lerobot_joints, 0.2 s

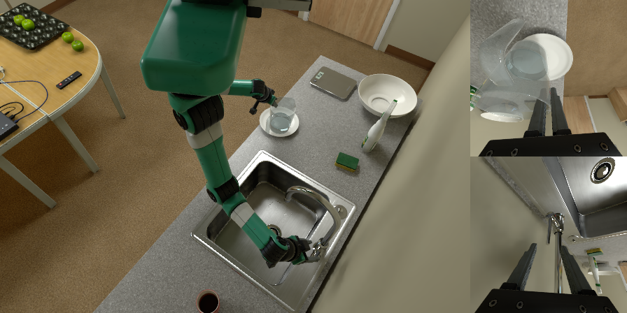R joints 43 9 84 -141 79 108, 375 -345 189, 59 29 -75, -45 90 0, 48. L joints 6 -29 117 153 66 -119, 195 323 163, 33 46 -83, -86 51 -6, 8. Torso joints 600. Base. Camera 162 -689 1261, -8 54 -84, 99 15 0
{"right_j1.pos": 42.8, "right_j2.pos": 9.0, "right_j3.pos": 84.3, "right_j4.pos": -141.4, "right_j5.pos": 79.0, "right_j6.pos": 107.9, "right_grip.pos": 61, "left_j1.pos": 6.3, "left_j2.pos": -29.2, "left_j3.pos": 117.1, "left_j4.pos": 152.7, "left_j5.pos": 65.9, "left_j6.pos": -119.3, "left_grip.pos": 10, "t1.pos": 600.4, "forward.pos": 0.0, "left.pos": 0.0, "turn_left.pos": 0.0}

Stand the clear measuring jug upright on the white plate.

{"right_j1.pos": 42.7, "right_j2.pos": 9.0, "right_j3.pos": 84.3, "right_j4.pos": -141.4, "right_j5.pos": 78.9, "right_j6.pos": 107.9, "right_grip.pos": 61, "left_j1.pos": 21.7, "left_j2.pos": -26.0, "left_j3.pos": 116.8, "left_j4.pos": 155.8, "left_j5.pos": 65.2, "left_j6.pos": -126.8, "left_grip.pos": 0, "t1.pos": 600.5, "forward.pos": -0.1, "left.pos": -0.1, "turn_left.pos": 0.0}
